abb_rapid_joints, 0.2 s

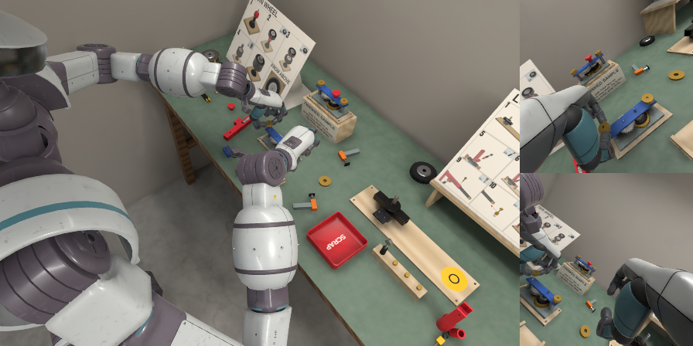R joints 35 32 -37 131 5 -72 39, 622 -51 1051, 44 11 -89, 86 24 46, 15, tips 24 33 133, 25 84 135, 9 54 93. L joints 55 50 -56 112 35 -69 49, 673 198 926, 0 0 -100, -99 11 0, 7, tips 24 -39 132, 26 -77 135, 9 -56 79. Torso joints 544. Base. Camera 152 -546 1855, 33 50 -80, 84 -55 0
T_ROB_R: MoveAbsJ [35.3,32.0,-37.3,131.4,5.2,-71.8,38.6], vmax, fine, tool0;
T_ROB_R: g_MoveTo 15.4;
T_ROB_R: Set_thumb [23.9,33.1,133.4];
T_ROB_R: Set_index [25.4,83.7,135.3];
T_ROB_R: Set_middle [8.9,54.2,92.9];
T_ROB_L: MoveAbsJ [54.8,50.0,-56.2,111.7,34.6,-69.1,48.9], vmax, fine, tool0;
T_ROB_L: g_MoveTo 7.2;
T_ROB_L: Set_thumb [23.9,-38.9,132.0];
T_ROB_L: Set_index [26.5,-76.7,134.6];
T_ROB_L: Set_middle [8.8,-56.2,78.7];
Set_torso [544.3];
Set_base [0.0,0.0,0.0];

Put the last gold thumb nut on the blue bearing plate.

T_ROB_R: g_MoveTo 15.1;
T_ROB_R: Set_thumb [23.6,32.9,133.7];
T_ROB_R: Set_index [25.1,83.7,135.3];
T_ROB_R: Set_middle [9.0,54.3,92.2];
T_ROB_L: MoveAbsJ [54.6,49.9,-56.3,111.3,34.4,-68.7,48.8], vmax, fine, tool0;
T_ROB_L: g_MoveTo 0.0;
T_ROB_L: Set_thumb [27.9,-53.9,126.0];
T_ROB_L: Set_index [29.6,-62.0,127.1];
T_ROB_L: Set_middle [8.8,-56.3,78.7];
